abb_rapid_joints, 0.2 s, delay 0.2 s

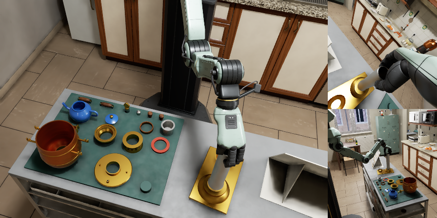R joints -28 47 81 -2 -91 4, 725 359 283, -1 0 -100, 92 40 0, 44, tips 20 24 148, 31 87 150, 8 87 150, -13 52 67. Torso joints 691. Base. Camera 1274 299 1093, -61 -18 -77, -33 94 4
MoveAbsJ [-28.2,46.6,81.1,-2.4,-91.0,3.8], vmax, fine, tool0;
g_MoveTo 43.5;
Set_thumb [20.2,24.2,148.3];
Set_index [31.1,87.0,149.6];
Set_middle [8.0,86.6,149.7];
Set_ring [-13.5,52.1,67.1];
Set_torso [691.0];
Set_base [0.0,0.0,0.0];

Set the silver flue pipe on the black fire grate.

MoveAbsJ [-31.6,46.8,80.7,-14.4,-93.1,19.5], vmax, fine, tool0;
g_MoveTo 28.5;
Set_thumb [22.5,44.0,144.3];
Set_index [29.6,77.4,147.7];
Set_middle [7.7,77.2,146.7];
Set_ring [-13.5,52.2,67.1];
Set_base [0.2,0.0,0.0];
